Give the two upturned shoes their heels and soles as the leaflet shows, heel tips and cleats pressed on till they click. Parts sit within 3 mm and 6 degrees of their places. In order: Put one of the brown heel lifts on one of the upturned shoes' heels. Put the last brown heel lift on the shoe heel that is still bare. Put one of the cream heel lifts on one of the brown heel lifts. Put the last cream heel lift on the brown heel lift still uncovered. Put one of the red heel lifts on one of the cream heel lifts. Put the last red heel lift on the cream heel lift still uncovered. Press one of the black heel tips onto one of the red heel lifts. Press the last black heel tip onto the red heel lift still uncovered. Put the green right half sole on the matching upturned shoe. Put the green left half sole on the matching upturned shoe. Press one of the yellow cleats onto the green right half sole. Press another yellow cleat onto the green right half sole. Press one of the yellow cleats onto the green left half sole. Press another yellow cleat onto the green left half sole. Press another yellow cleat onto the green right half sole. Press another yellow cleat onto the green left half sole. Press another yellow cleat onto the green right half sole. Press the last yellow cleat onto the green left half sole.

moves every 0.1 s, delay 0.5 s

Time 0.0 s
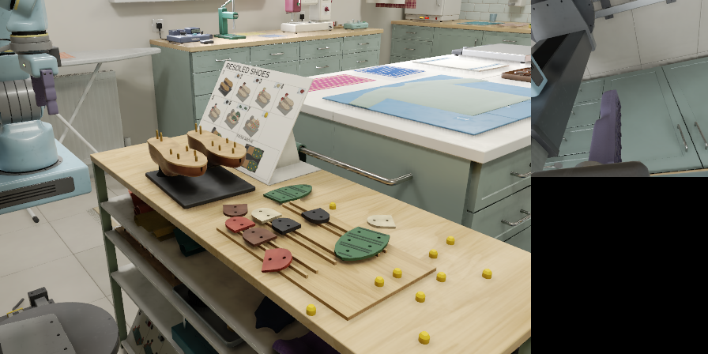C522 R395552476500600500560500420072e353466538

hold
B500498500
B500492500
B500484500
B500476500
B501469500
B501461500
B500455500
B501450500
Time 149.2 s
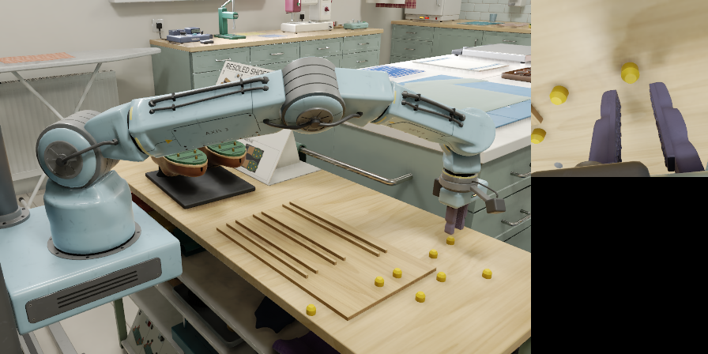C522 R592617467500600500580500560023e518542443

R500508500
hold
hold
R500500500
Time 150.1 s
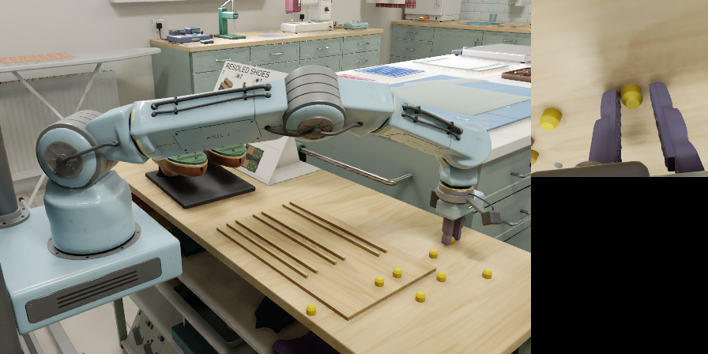C522 R592624468500600500580500560023e518545444

hold
hold
hold
R500496500
R500491500
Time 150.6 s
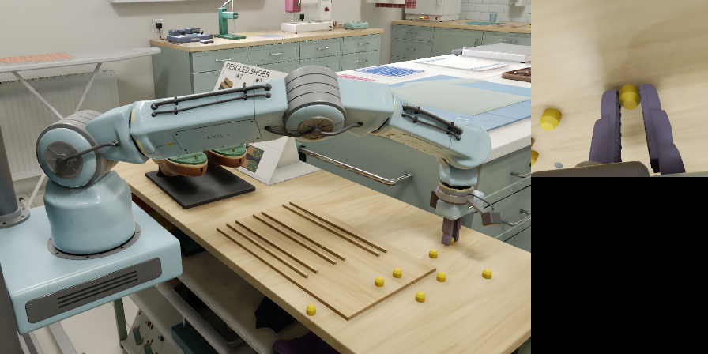C522 R592624468500600500580500560015e518545444

R498483501
R495479502
R493479503
R494483503
R496491502
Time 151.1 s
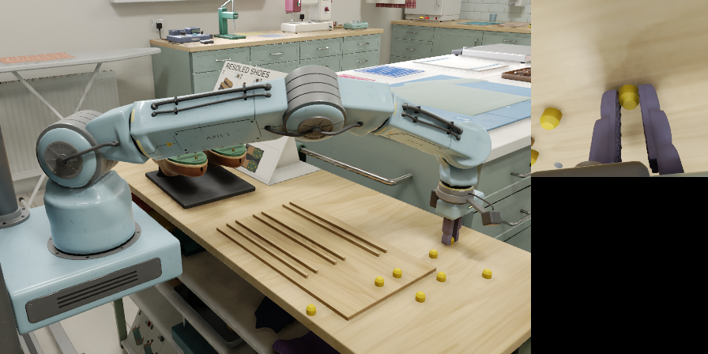C522 R592622468500600500580500560015e518544444

hold
R500500500
hold
R499499500
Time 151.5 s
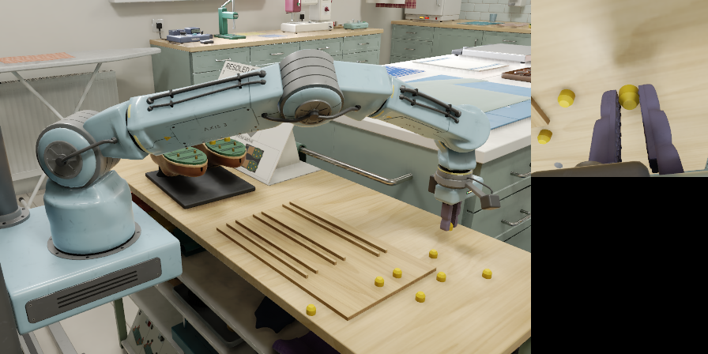C522 R590614469500600500580500560015e516536443

R493495503
R485489507
R474484513e488472491
R465482518
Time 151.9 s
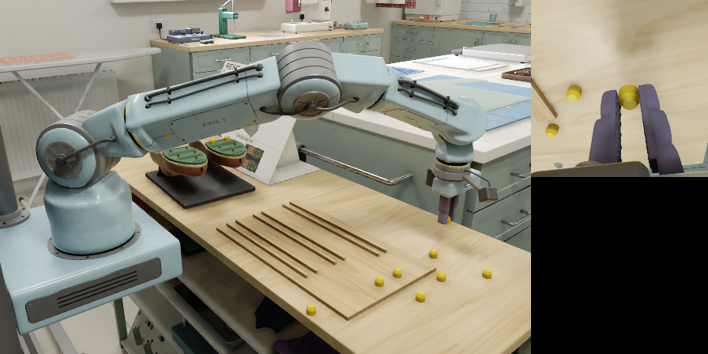C522 R589612469500600500580500560015e516536443

R459482520
R455484522
R453485523
R454487523e481470502
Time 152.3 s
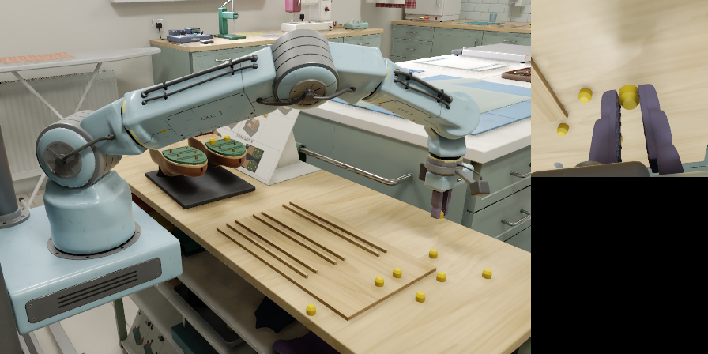C522 R582608473500600500580500560015e513528440

R453488524e481473504
R453490523e482475506
R453490524e482476509
R454491523e482477511
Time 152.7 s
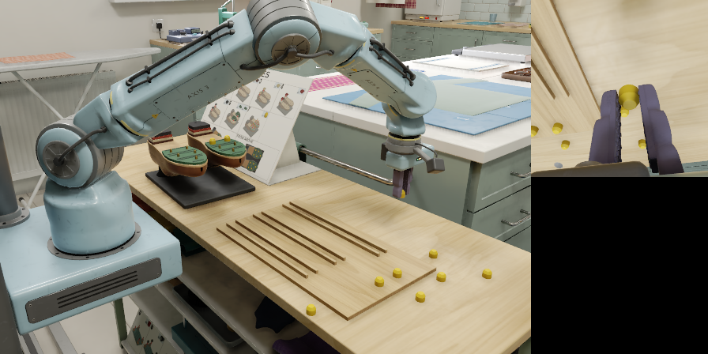C522 R563601482500600500580500560015e504512440

R453492524e482479512
R453492524499500500500e482481513
R453493523
R453494523
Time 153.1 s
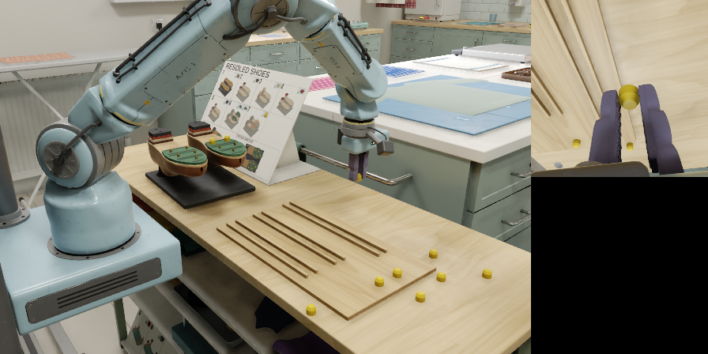C522 R542596493500600500580500560015e496500442

R453494523
R453494524
R453495524
R452496524
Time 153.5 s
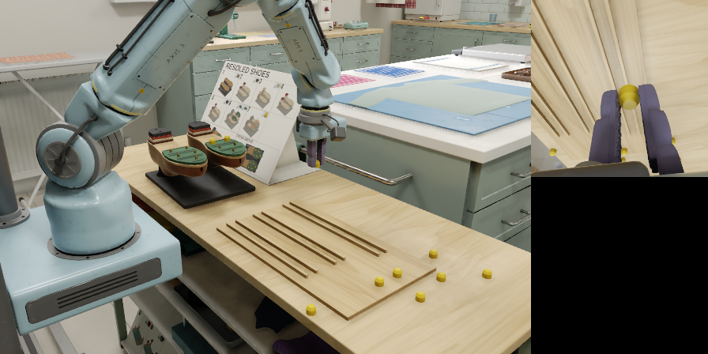C522 R521592504501600500580500560015e487491449

R452497523
R453497524e487493520
R454498524
R452499524
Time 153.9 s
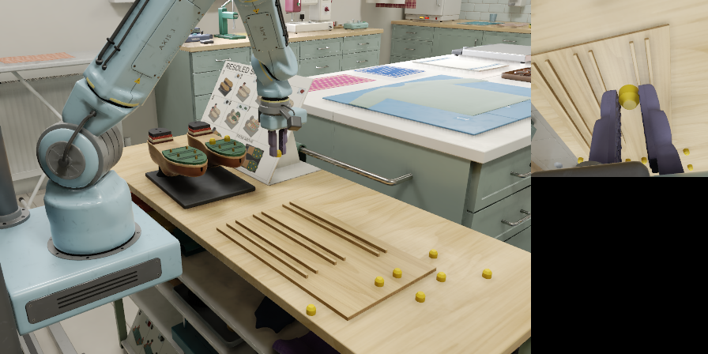C522 R500590514500600500580500560015e479484457

R452500524
R454501523
R456503522
R459505521
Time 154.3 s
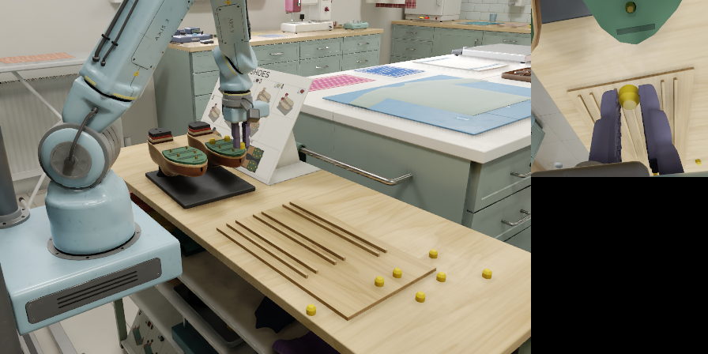C522 R479589525500600500580500560015e473481467

R470505516
R482505510
R491503505
hold
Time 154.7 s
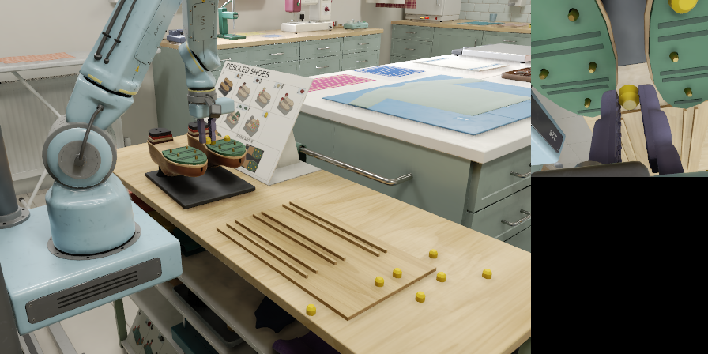C522 R458589536500600500580500561015e466480479

hold
hold
R501501500
R501503500
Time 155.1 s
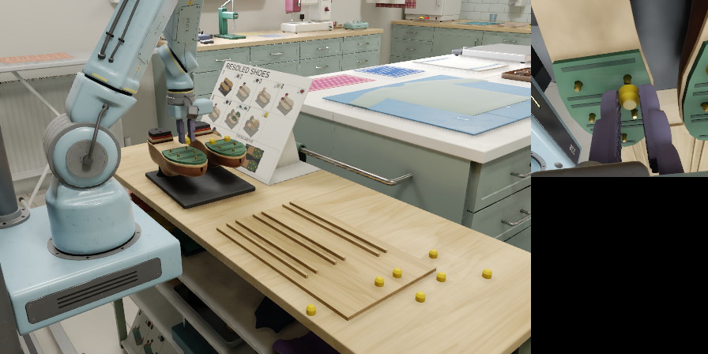C522 R449591541500600500580500561015e464481486

R501504500
R500505500
R500506500
R500506500e504504504
R500506500e505504504
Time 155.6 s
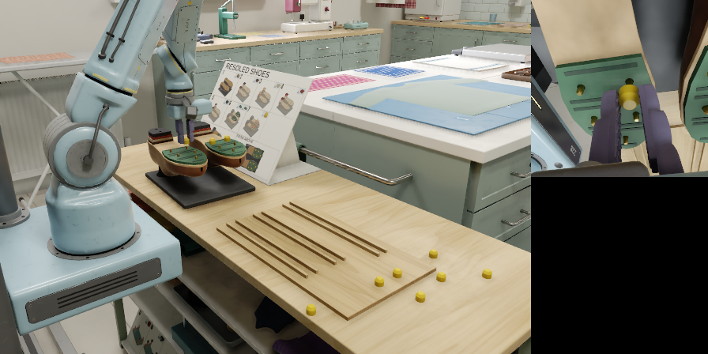C522 R449591541500600500580500561015e464481487

R500506499
R500505500
hold
hold
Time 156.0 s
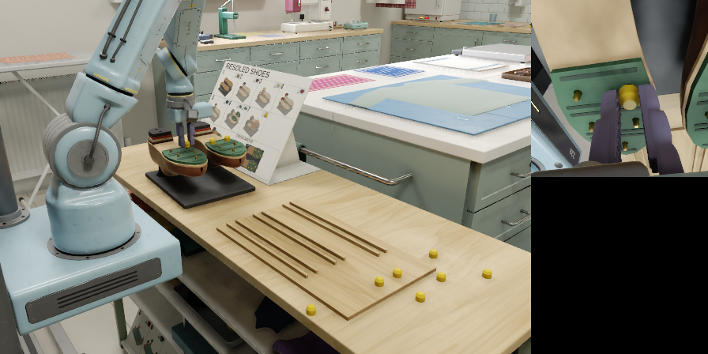C522 R449594541500600500580500561015e465482488

R500502500
R500500500
R500499500500500500500
hold
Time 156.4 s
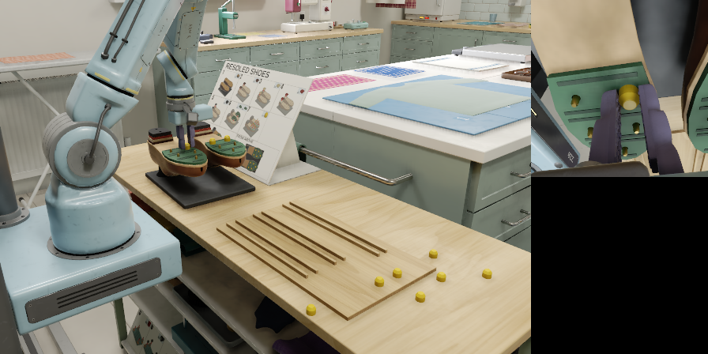C522 R449595541500600500580500561015e466483489

hold
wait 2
R500499500500500500514
R500499500500500500508
hold
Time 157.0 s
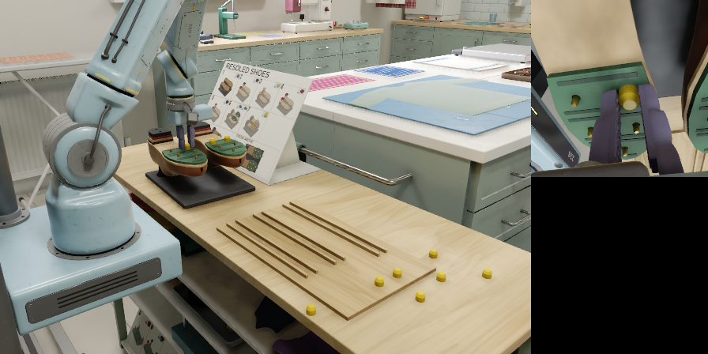C522 R449595541500600500580500561015e466483488

R500500500
R500499500
R499498499
R499494499
R499488499
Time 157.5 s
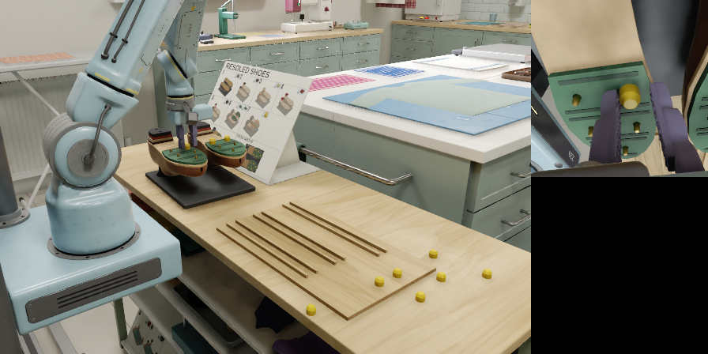C522 R449595541500600500580500561023e466483488

R505486496
R514488491
R524493484500501500500
R534498478500502500500
R541500474500503500500
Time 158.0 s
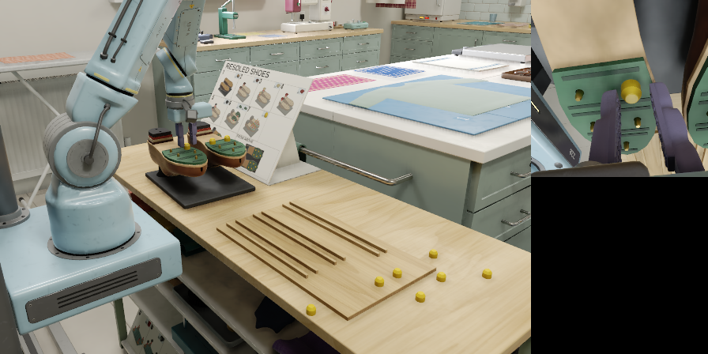C522 R448592540500600500580500561023e464481486

R543502472500504500500
R543503472500505500500e513502474
R543504473500506500500e515504475
R544505472500506500500
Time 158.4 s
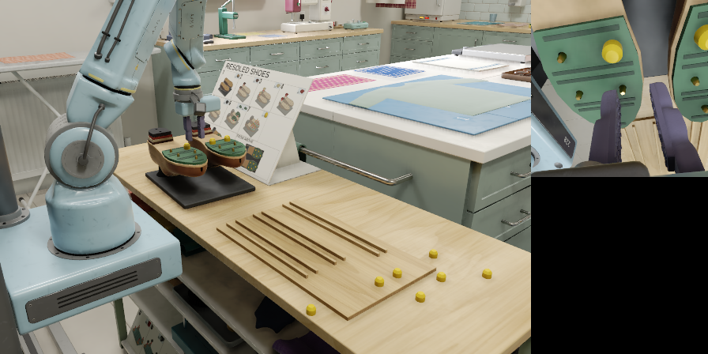C522 R459588534500600500580500559023e465478477

R543506472500506500500
R544507472499506500500
R543507473500506500500
R542507473500506500500
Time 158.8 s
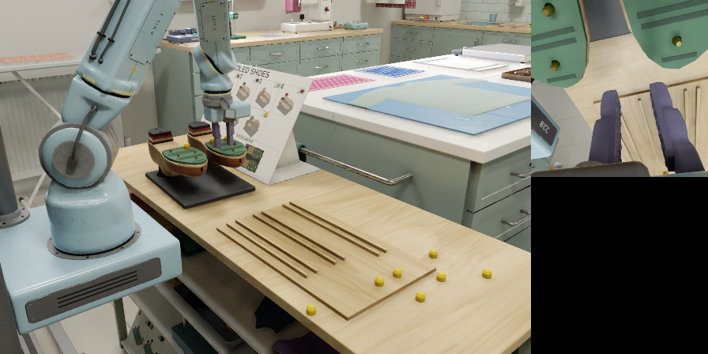C522 R478589521500600500585500553023e471479465

R543507472500506499500
R544508473500506499500
R543508473500506500500e517515480
R543509473500506500500e518517480
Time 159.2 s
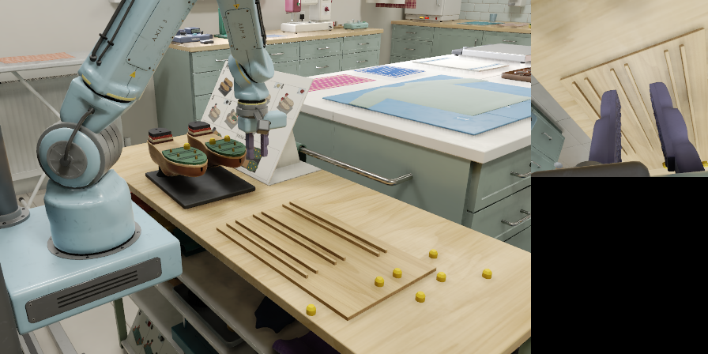C522 R498592509499600500589500545023e477482455

R543509473500506499500e517517482
R543510472500506500500
R542510473500506500500
R543511473500506499500
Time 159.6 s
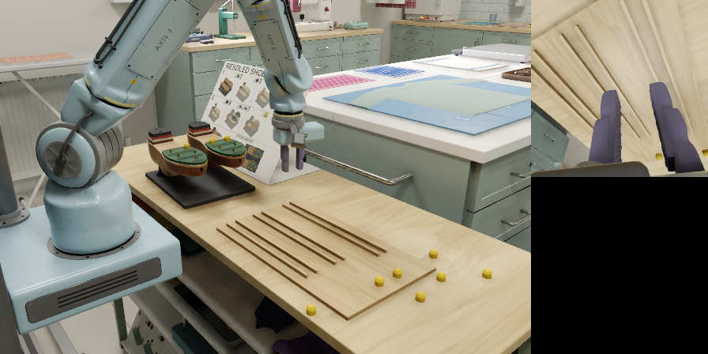C522 R517596496500600500593500536023e484488447

R543511474500506499500
R544512472500506500500
R543513473500506500500
R542514474500505499500
